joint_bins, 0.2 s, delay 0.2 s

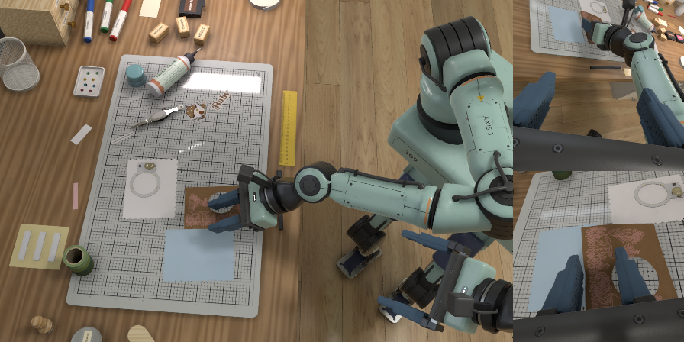R joints -58 96 -91 122 139 30 120, 447 -272 815, 65 -49 -59, -60 -80 0, 38. L joints -3 6 -1 118 49 49 91, 337 40 1011, 17 -81 -56, -84 -41 35, 94. Torso joints 287. Camera 661 51 1771, -31 -32 -89, -75 66 3

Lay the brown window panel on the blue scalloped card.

130 125 128 109 108 116 149 102 128 128 128 127 128 128 129 255 128
